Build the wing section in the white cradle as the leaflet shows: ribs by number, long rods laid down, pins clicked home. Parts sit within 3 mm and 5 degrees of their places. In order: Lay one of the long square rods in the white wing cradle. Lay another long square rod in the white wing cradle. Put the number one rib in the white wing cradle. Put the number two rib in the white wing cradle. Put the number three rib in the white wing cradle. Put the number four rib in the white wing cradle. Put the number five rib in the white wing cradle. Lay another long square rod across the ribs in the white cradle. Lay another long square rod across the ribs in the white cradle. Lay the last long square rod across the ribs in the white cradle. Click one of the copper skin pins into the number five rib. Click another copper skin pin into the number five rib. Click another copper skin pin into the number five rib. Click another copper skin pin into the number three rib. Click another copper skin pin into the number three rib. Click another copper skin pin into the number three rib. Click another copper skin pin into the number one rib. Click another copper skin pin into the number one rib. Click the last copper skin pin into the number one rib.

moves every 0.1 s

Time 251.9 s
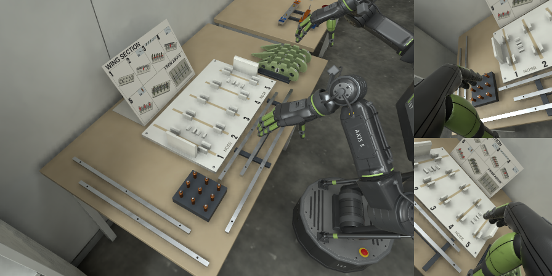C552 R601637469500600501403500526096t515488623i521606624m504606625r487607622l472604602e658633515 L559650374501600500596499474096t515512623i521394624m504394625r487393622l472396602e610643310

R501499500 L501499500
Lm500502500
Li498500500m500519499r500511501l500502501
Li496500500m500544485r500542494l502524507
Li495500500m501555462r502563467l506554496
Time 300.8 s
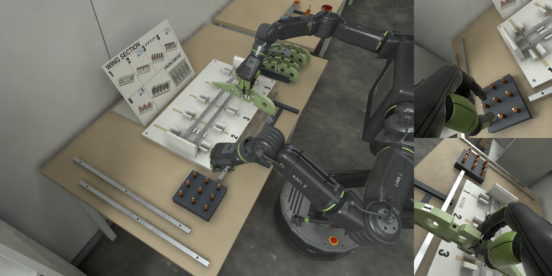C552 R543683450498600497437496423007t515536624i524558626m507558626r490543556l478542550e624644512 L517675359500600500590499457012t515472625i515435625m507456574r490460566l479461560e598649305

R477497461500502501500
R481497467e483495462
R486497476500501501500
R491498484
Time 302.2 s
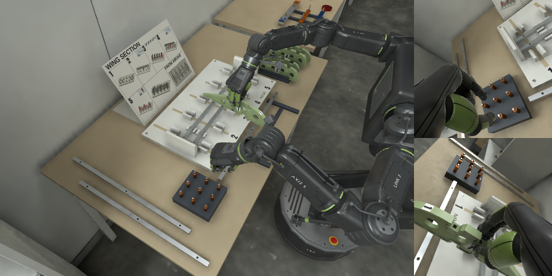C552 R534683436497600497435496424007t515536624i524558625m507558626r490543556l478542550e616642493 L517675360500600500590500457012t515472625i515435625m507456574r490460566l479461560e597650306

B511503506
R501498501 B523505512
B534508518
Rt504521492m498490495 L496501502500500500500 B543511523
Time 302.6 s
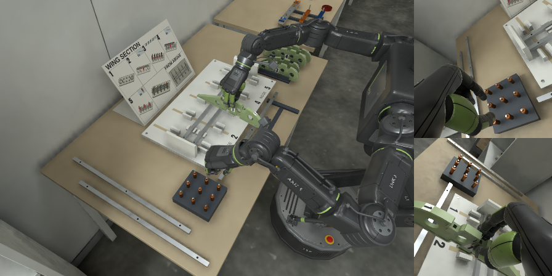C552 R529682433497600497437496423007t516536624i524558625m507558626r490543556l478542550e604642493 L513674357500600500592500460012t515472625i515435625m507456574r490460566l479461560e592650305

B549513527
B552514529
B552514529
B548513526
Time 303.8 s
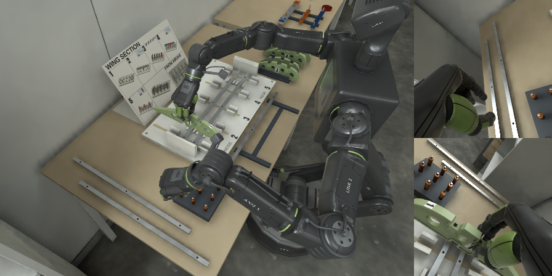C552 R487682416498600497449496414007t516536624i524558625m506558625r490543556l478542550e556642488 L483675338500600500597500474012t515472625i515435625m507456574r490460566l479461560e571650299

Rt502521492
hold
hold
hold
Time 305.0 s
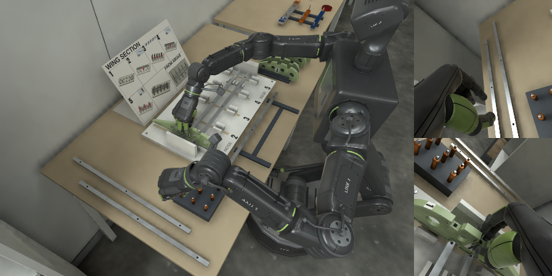C552 R485702417495600498453496412007t516536624i524558625m506558625r490543556l478542550e556654488 L483675339500600500596500474012t515472625i515435625m507456574r490460566l479461560e571650299

R501512501e500505496
R502508501t501521492e499502497
R502506500
R502503501
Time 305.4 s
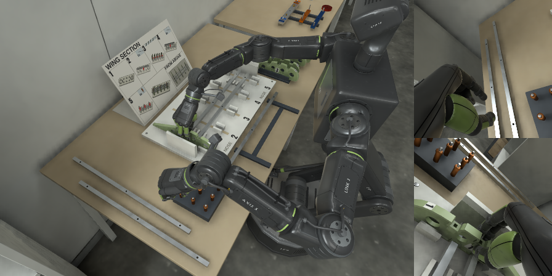C552 R485708417495600498453496412007t515536624i524558625m506558625r490543556l478542550e557656487 L483675338500600500596500474012t515472625i515435625m507456574r490460566l479461560e571650299

hold
hold
R501500500t501516494i499491497m500493496
Rt500506498i500497499m500497499
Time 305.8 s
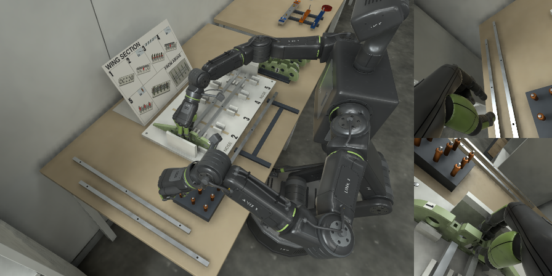C552 R485708417495600498452496412007t515536624i524558625m506558625r490543556l478542550e557656487 L483675338500600500597500474012t515472625i515435625m507456574r490460566l479461560e571650299

R502500501t500499500i500501500m500501500
Rt500497500i499504500m500503500
Rt500495500i500505500m500505500
Rt500495500i500505500m500506500r500498503l500498503
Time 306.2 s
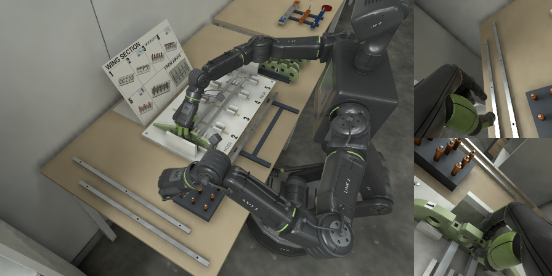C552 R485708417495600498453496412015t515532624i524562625m506561625r490543556l478542551e557656487 L483675338500600500597500474012t515472625i515435625m507456574r490460566l479461560e571650299

Rt500497500i500503500m500503500r500497504
Ri500501500m501503500r500500505l501498506
R501496500r500500503l501499503
R501487500m501503501r500500502
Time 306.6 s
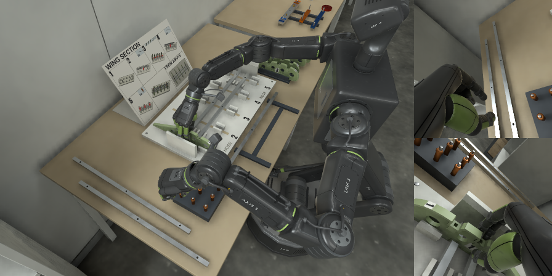C552 R485708418495600498453496412019t515530624i524564625m506563625r490541561l478540556e557656487 L483675339500600500596500474012t515472625i515435625m507456574r490460566l479461560e571650299

R502476501r500500502l500500502
R507464508m500500501r500500502
R513460516500499500500m500499500r500500502
R522469528r500500502l500500502e508483536
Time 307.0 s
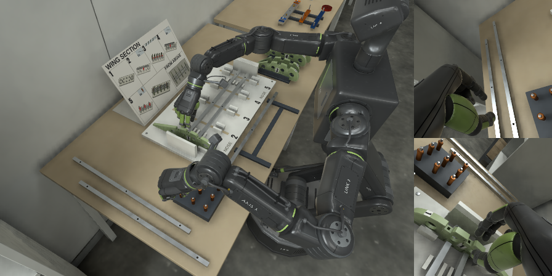C552 R487695420494600498453496412020t515530624i524564625m507564626r490541564l478540558e557650493 L483675338500600500596500474012t515472625i515435625m507456574r490460566l479461560e571650299

R530483538500499500500e515489548
R534493545500498499500l501500501e520497552
R535498545r500499501l501500501e524501549
R535500544499499499500e527502546
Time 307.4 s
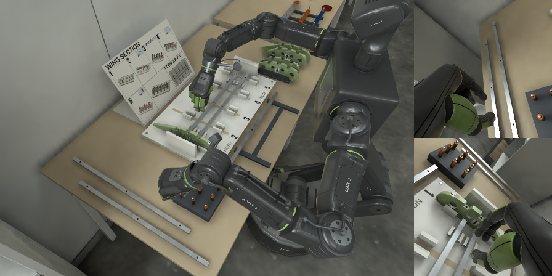C552 R502690440494600498455496411020t515529624i524564625m507564626r490541565l479539559e565647515 L483675339500600500596500474012t515472625i515435625m507456574r490460566l479461560e571650299

R535501544499499499500r500499501e530503544
R535501545500498499500e532503540
R534500544500498499500
R535499545
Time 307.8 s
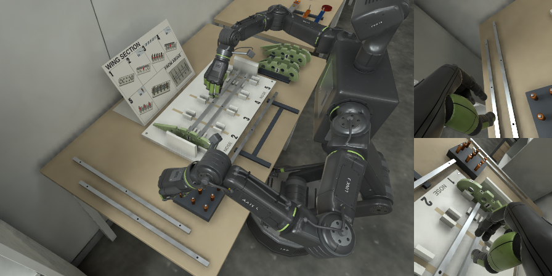C552 R516690459495600497456495410020t515529624i524564625m507564626r490540566l479539560e580648533 L483675338500600500597500474012t515472625i515435625m507456574r490460566l479461560e571650299

R535500545500498499500
R535501545500498499500
R535501545499498499500e544502526
R535500545e546500523
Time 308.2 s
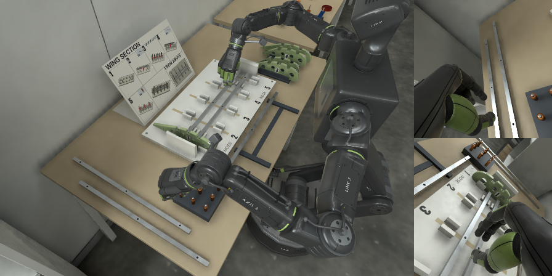C552 R530690478495600497459495409020t515529624i524564625m507564626r490540566l479539560e598650546 L483675339500600500596500474012t515472625i515435625m507456574r490460566l479461560e571650299

R535500545500499499500e546500519
R535500544500498499500e545500515
R535499545
R535500545499498499500
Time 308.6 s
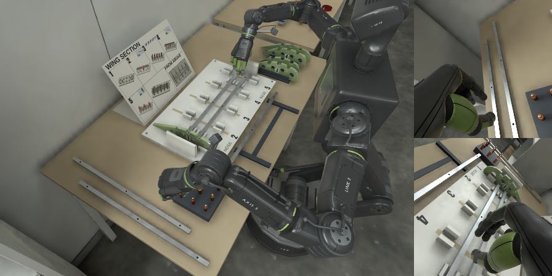C552 R545690497495600497460495408020t515529624i524564625m507564626r490540566l479539560e619650554 L483675339500600500596500474012t515472625i515435625m507456574r490460566l479461560e571650299

R534500544
R534500544500499499500
R534500544500499499500
R534500544500498499500
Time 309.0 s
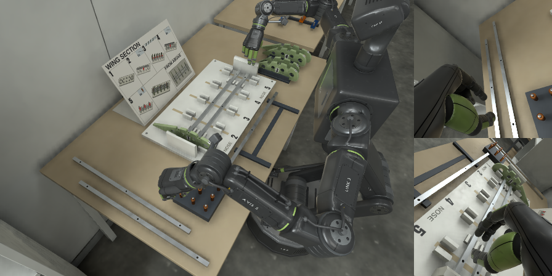C552 R559691516496600496462495408020t515529624i524564625m507564626r490540566l479539560e638649555 L483675339500600500596500474012t515472625i515435625m507456574r490460566l479461560e571650299

R534499544
R535499544499499499500
R534500543499499499500
R534500543500498499500
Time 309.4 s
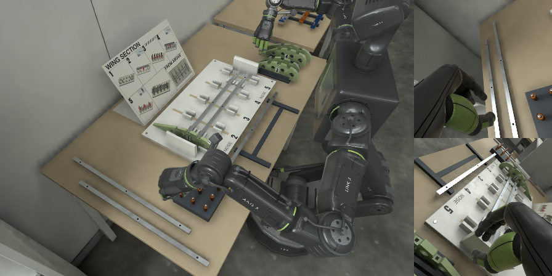C552 R571691533497600495463494407020t515529624i524564625m507564626r490540566l479539560e652647554 L483675339500600500596500474012t515472625i515435625m507456574r490460566l479461560e571650299

R533500542
R529499537500499499500
R524499531
R518500523500499500500
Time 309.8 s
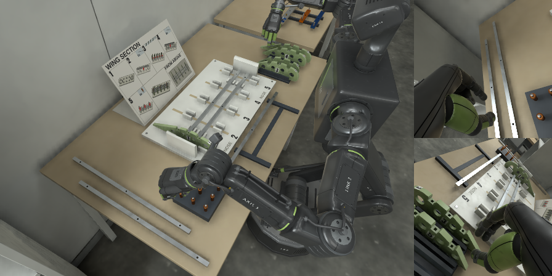C552 R584691551497600495465494407020t515529624i524564625m507564626r490540566l479539560e659646552 L483675339500600500596500474012t515472625i515435625m507456574r490460566l479461560e571650299

R513500517
R507500509
hold
R500499499
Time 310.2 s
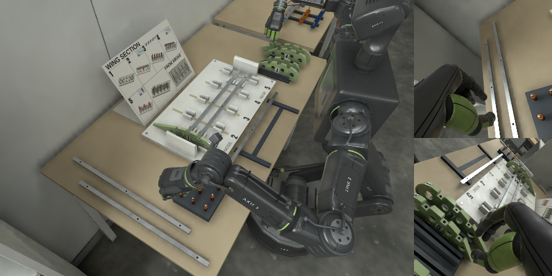C552 R587691554497600495466494406020t515529624i524564625m507564626r490540566l479539560e660645551 L483675339500600500597500474012t515472625i515435625m507456574r490460566l479461560e571650299

hold
hold
hold
R499500499
hold
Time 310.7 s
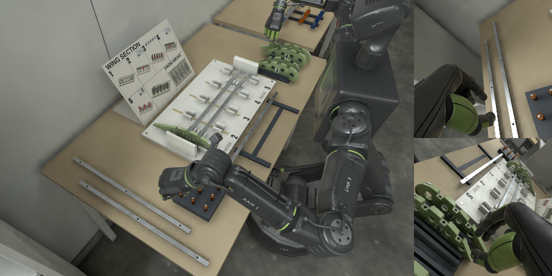C552 R587691554498600495465494406020t515529624i524564625m507564626r490540566l479539560e660645551 L483675339500600500597500474012t515472625i515435625m507456574r490460566l479461560e571650299

hold
hold
B500498495
R500499500 B499491481
B498482462
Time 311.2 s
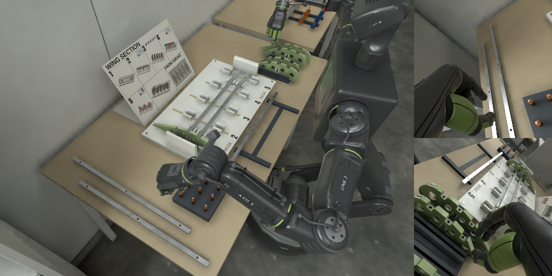C552 R592690557498600495462495408020t515530624i524564625m507564626r490540566l479539560e663645552 L480676345500600500595500470012t515472625i515435625m507456574r490460566l479461560e569650302

B497476450
B497475449
B498479459
B499488476
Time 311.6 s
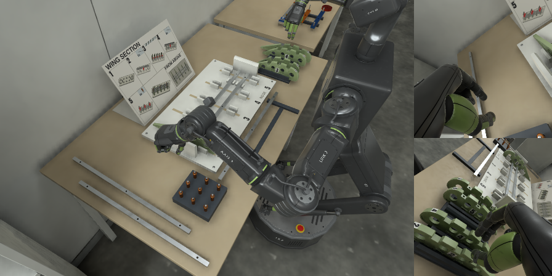C552 R616692572496600495450494414020t515529624i524564625m507564626r490540566l479539560e685645555 L477674378499600499591500458012t515472625i515435625m507456574r490460566l479461560e556650321

hold
hold
hold
hold
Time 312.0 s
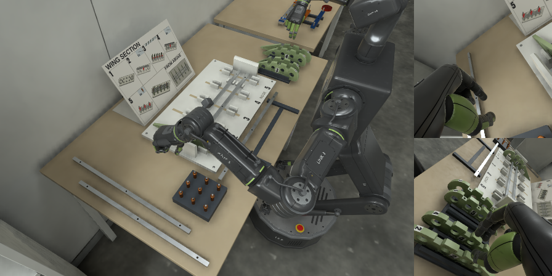C552 R615690570497600496450495414020t515529624i524564625m507564626r490540566l479539560e688645555 L475675376500600500590500457012t515472625i515435625m507456574r490460566l479461560e555650322

hold
hold
hold
hold
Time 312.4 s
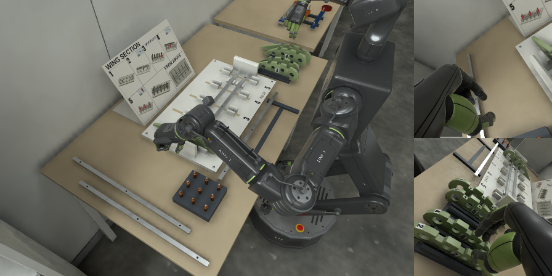C552 R616691571497600495450494414020t515529624i524564625m507564626r490540566l479539560e688645555 L476675377500600500590500457012t515472625i515435625m507456574r490460566l479461560e555650323

R500501499t500499500i500501500m500501500e500494500 Le502494499
R501510499
R501520500
R501528500
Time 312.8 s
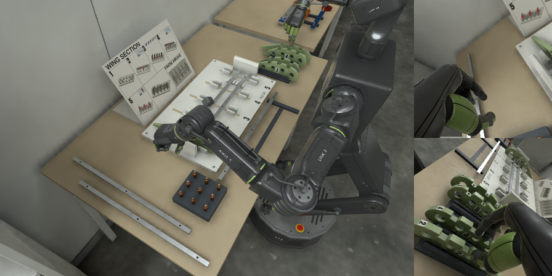C552 R616697571497600495450494414021t515529624i524565625m507565626r490540566l479539560e688644555 L476675377500600500590500457012t515472625i515435625m507456574r490460566l479461560e556649322

R501530500
R500525500
R500518500
R500512500
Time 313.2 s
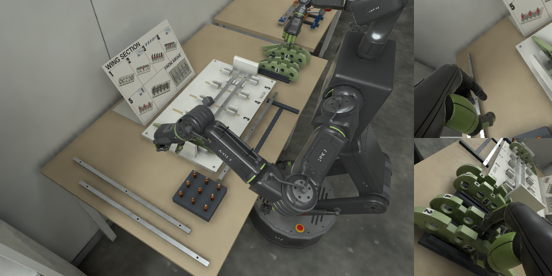C552 R616707571497600495450494414021t515529624i524565625m507565626r490540566l479539560e686644556 L476675377500600500590500457012t515472625i515435625m507456574r490460566l479461560e556649322

R501509500
R500504500
hold
hold
Rt500506500i500495500m500494500
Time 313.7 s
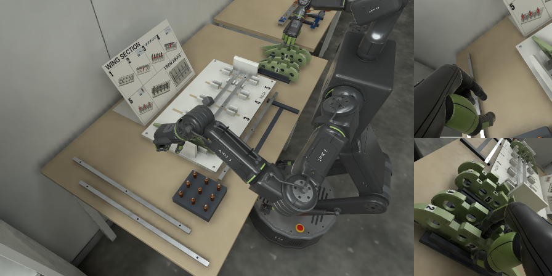C552 R616709571497600495450494414021t515529624i524565625m507565626r490540566l479539560e686645556 L476675377500600500590500457012t515472625i515435625m507456574r490460566l479461560e556649322

hold
Ri500494500m500494500
Rt500505500i500494500m499499500
Rt500505500i500494500
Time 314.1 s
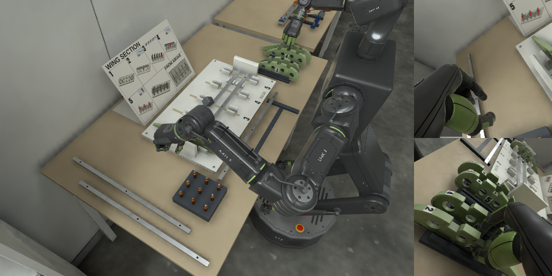C552 R616709571497600495450494414011t515534625i524559626m507559626r490540566l479539560e686645556 L476675377500600500590500457012t515472625i515435625m507456574r490460566l479461560e556649322

Rt500503499i499498499m500497499
Rt501511496i498494497m500493497r500500498l500500498
Rt502519492i498490495m500489495r500500497
Rt502521491i498489496r500500497l501500497
